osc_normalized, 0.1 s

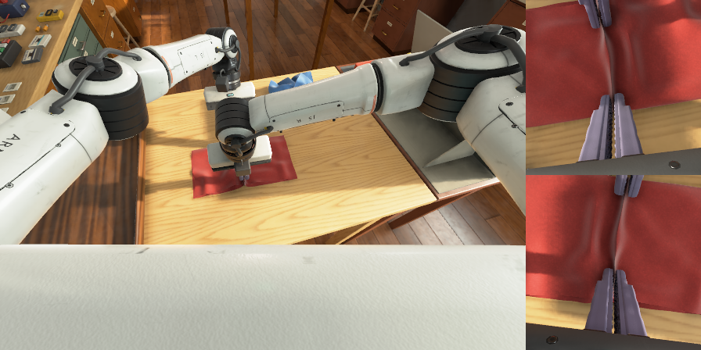R 419 54 16, 19 4 -98, 19 -98 0, 4. L 538 78 17, -34 -7 -94, -19 98 0, 5. Base. Head 0 60. Camera 136 0 505, 50 0 -86, 0 -100 0

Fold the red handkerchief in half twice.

[0.000, 0.000, 0.000, 0.002, 0.005, -0.001, 0.95, 0.000, 0.000, 0.000, 0.000, 0.000, 0.000, 0.89, 0.000, 0.000, 0.000, 0.000, 0.000]
